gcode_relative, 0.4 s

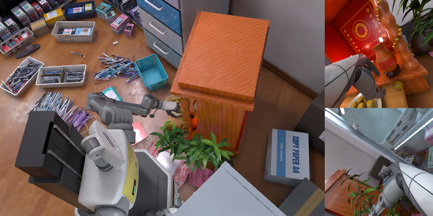R 364 -10 342, 23 97 5, 97 -23 -9, 104, tips 9 -10 133, 25 112 135, 7 113 135, -11 113 131. L 290 533 53, 40 -8 -91, -92 -5 -39, 25, tips 14 -22 134, 16 -80 136, 7 -47 80, -11 -44 71. Camera 413 -387 1795, -12 49 -87, 99 4 -11

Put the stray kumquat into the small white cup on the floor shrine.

T2 G91 G1 X-7.0 Y-9.1 Z-0.1 A9.0 B-1.5 C-14.2 S24.8
